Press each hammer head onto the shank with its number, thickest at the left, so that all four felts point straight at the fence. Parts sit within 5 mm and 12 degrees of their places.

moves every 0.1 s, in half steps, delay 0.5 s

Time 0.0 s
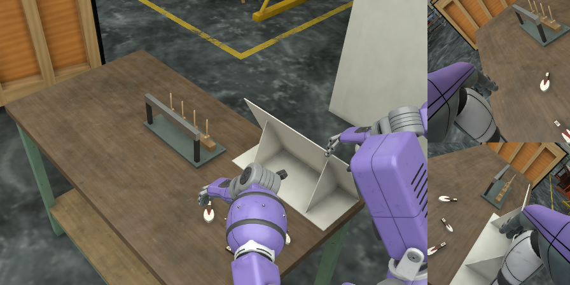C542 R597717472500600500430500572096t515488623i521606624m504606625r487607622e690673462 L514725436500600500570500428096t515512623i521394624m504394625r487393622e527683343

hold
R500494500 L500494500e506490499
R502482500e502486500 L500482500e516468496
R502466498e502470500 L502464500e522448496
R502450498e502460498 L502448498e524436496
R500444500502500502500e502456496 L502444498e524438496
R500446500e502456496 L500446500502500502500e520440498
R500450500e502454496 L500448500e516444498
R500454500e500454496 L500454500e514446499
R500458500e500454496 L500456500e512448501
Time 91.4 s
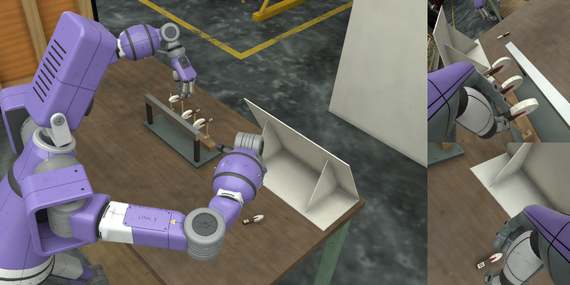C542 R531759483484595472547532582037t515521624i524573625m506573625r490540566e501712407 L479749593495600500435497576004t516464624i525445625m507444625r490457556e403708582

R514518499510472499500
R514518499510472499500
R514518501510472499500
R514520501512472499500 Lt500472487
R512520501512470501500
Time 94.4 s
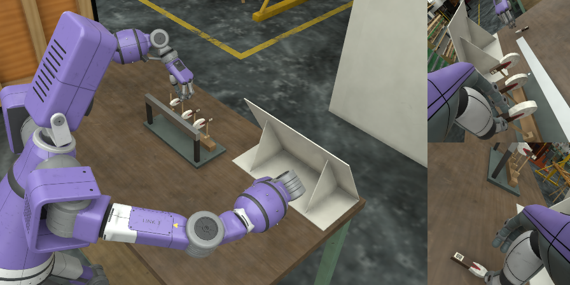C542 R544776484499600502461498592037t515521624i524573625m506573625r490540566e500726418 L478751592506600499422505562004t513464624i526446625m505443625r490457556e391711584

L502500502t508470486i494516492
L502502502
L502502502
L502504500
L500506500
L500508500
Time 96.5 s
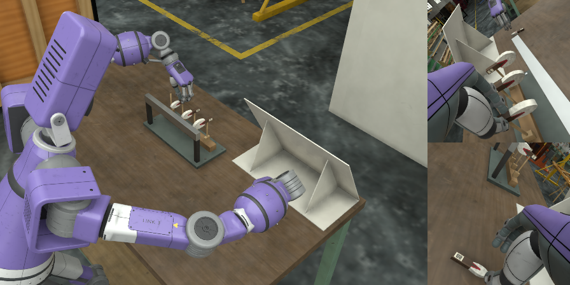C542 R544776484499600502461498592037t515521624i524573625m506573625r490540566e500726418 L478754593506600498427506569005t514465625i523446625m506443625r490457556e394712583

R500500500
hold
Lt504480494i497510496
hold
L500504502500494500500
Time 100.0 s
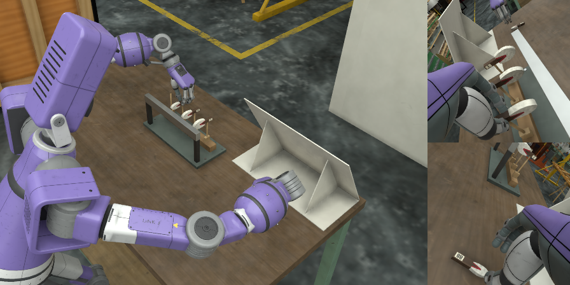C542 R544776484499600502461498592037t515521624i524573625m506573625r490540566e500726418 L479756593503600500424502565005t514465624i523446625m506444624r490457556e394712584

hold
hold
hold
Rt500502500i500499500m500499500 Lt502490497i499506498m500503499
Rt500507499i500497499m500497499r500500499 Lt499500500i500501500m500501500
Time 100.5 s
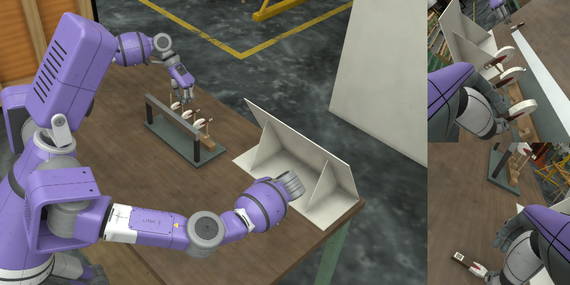C542 R544776484499600502461498592037t515521624i524573625m506573625r490540566e500726418 L479756593502600500424502565005t515465624i523446625m506444625r490457556e394711584

Rt500501500i500499500m500499500r500499500 Lt500501500i500499500m500499500
Rt500506499i500497499m500497499r500500499 Lt500502500i500498500m500498500
Rt500498501i500500501m500500501r500500501 Lt500502500i500498500m500498500
Rt500502500i500499500m500499500r500501500 Lt500502500i500497500m500497500
Rt500497501i500501501r500500501 Lt501507500i500490500m500492500r500502504
Lt501508500i500488500m500490500r500501505
Rt500498500 Lr500501505
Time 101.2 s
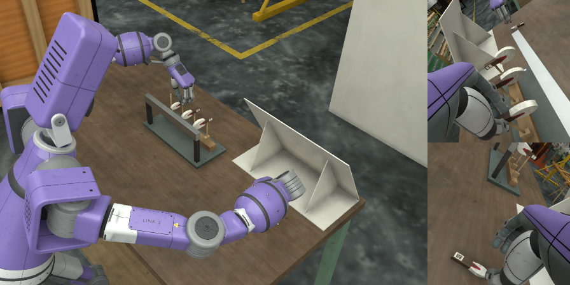C542 R544776484499600502461498592032t515525624i524571625m506571625r490540566e500726418 L479756593502600500424502565009t514467625i523444625m507442625r490457556e394711584

Lr500501505
Li500498500m500498500r500501505
Lr500501504
hold
hold
R500506500
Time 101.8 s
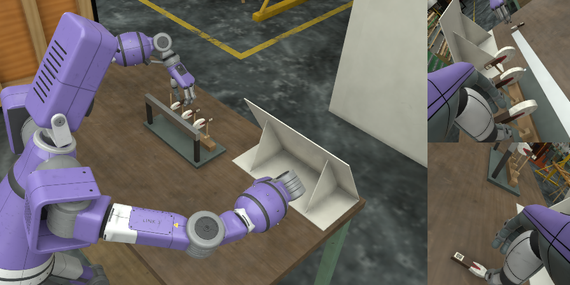C542 R544776484499600502461498592032t515523625i524571626m506570625r490540566e500726418 L479756593502600500424502565028t515475625i523432625m507432625r490458560e394711584

R500516498
R500528496 L500494500
R502540496500502500500 L500486500
R502544498 L500474500
R500540498500502500500 L500466500
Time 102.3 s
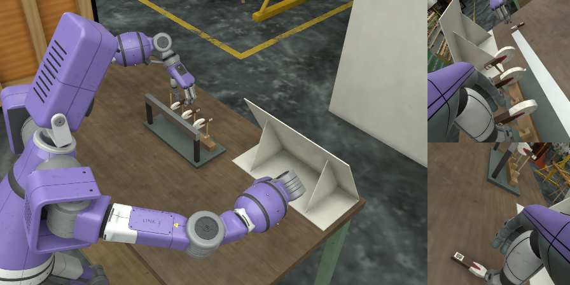C542 R544776484499600502461498592033t515523624i524571626m506570625r490540566e500726418 L479756593502600500424502565031t515476625i523430625m507430625r490459566e394711584

R498530500 L500462500
R500524498 L500464500
R500514500 L498470500
L500480500
L500490500
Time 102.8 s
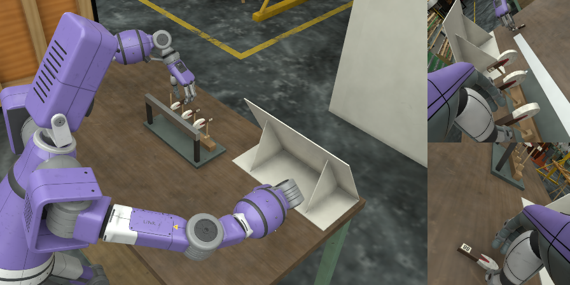C542 R544785484499600502462498592033t515523624i524571626m506570625r490540566e499729419 L479752593502600500424502565031t515476625i523430625m507430625r490459566e394711584

hold
hold
hold
R500504500
R500504502
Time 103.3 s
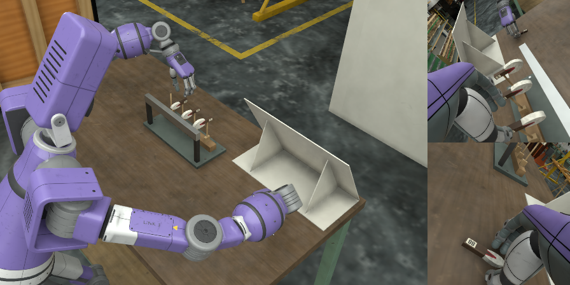C542 R544789483499600502462498592033t515523624i524571626m506570625r490540566e498731419 L478745593502600500424502565031t515476625i523430625m507430625r490459566e395708584

Rt500501500
hold
hold
R500502500
R500500500
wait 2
R500500500500502500500t500505500i500493499m500495500 L500498500
Rt500511500i500487499m500490500
R500500500500500500500t500511500i500488500m500489500
Rt500504499i500498500m500499500r500500499
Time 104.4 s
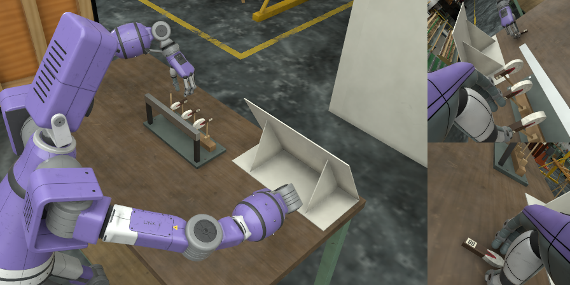C542 R544789484499600502462498592033t515523624i524571626m506570625r490540566e498731420 L479745593502600500424502565031t515476625i523430625m507430625r490459566e395708584

Rt501511496i499496498m500496498r500500497
Rt502518493i498492496m499493496
Rt502518494i498490497r500500497
Ri498490497m499492497r500500497
Rr500500497
Rm500492497r500500497
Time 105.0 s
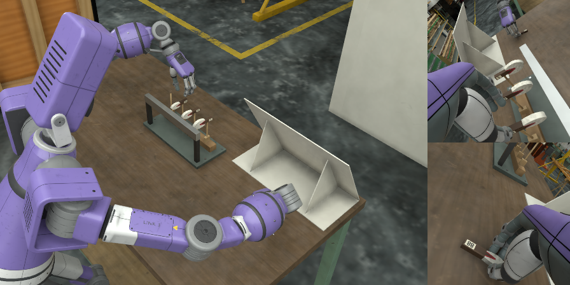C542 R544789484499600502463498593014t515532624i524561626m506562625r490540566e498731419 L479744593502600500424502565031t515476625i523430625m507430625r490459566e395708584

Rr500500497
R500498500
R500492498i499490496r500501497
R500486498
R500482500
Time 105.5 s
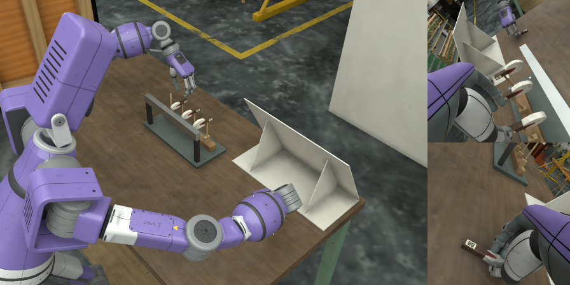C542 R544789484499600502463498593010t515535623i523560625m506560624r490540561e498731419 L479744593502600500424502565031t515476625i523430625m507430625r490459566e395708584

R500484502r500501499
hold
R500498500
Ri498491497r500501499
hold
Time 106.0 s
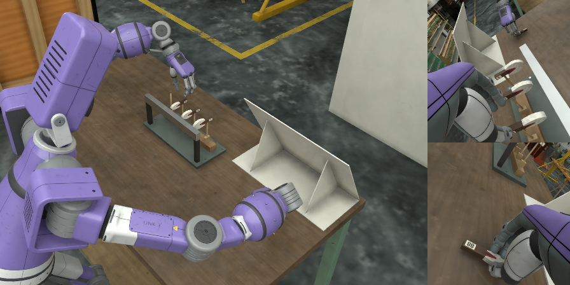C542 R544787483499600502462498593010t515535623i524559625m506560624r490541557e499731419 L479744593502600500424502565031t515476625i523430625m507430625r490459566e395708584

R500490500
R500470500
R500454500
R500452500498502500500
R498458500498506500500
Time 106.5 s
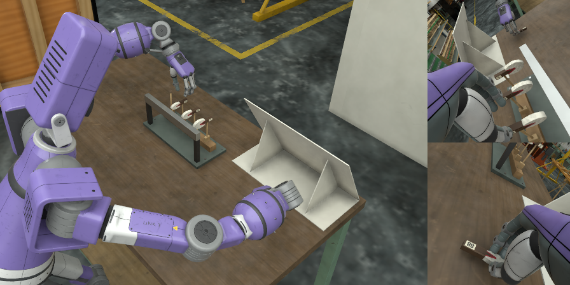C542 R544785483499600502463498593010t515535623i524560625m506560624r490543556e499730418 L479744593502600500424502565031t515476625i523430625m507430625r490459566e395708584

R496462500496512500500e504478476
R492468499494516501500
R490470499494520501500
R488474499492524499500
R486476499490526499500
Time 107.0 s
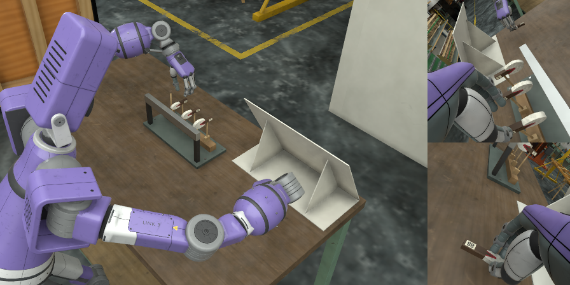C542 R544777483500600501463499593010t515535623i523560625m506560624r490543555e500727417 L479744593502600500424502565031t515476625i523430625m507430625r490459566e395708584

R486478499490530499500
R484480500490532501500
R484482500488534501500
R482482502486536501500
R480484502486538501500
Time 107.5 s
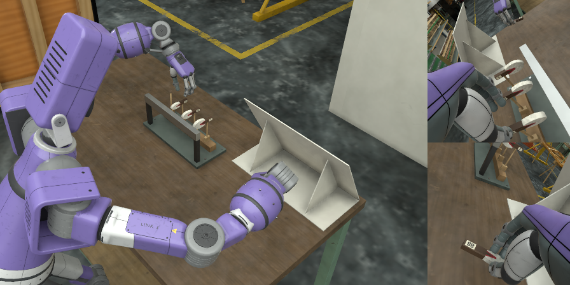C542 R542769483500600495480505598010t515535623i523560625m506560624r490543555e500723410 L479744593502600500424502565031t515476625i523430625m507430625r490459566e395708584

R482484502486538501500
R482484502484538502500
R484486502484538504500e505474510
R484484504484538504500
R484484502484538505500
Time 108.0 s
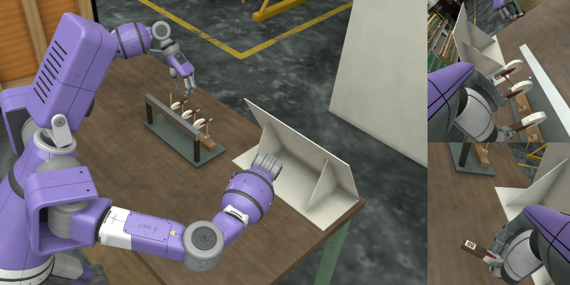C542 R537764483497599485509515598010t515535623i523560625m506560624r490543555e500719404 L479744593502600500424502565031t515476625i523430625m507430625r490459566e395708584

R484484504484536505500
R484484504485536507500
R486484503487534507500
R484486504487532507500
R484486502487532509500
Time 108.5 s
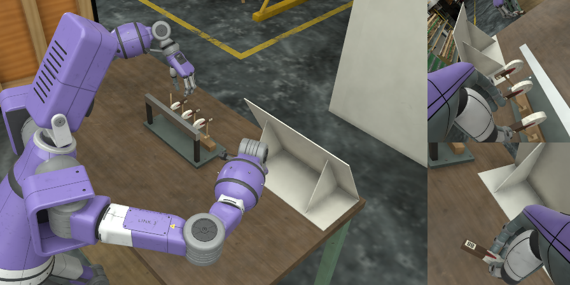C542 R533760483488596474540528587010t515535623i523560625m506560624r490543555e501714405 L479744593502600500424502565031t515476625i523430625m507430625r490459566e395708584

R482486504487532509500
R480486504489530511500
R480486504489528511500t502516495m500492496
R480486504489526513500
R480488504491526513500
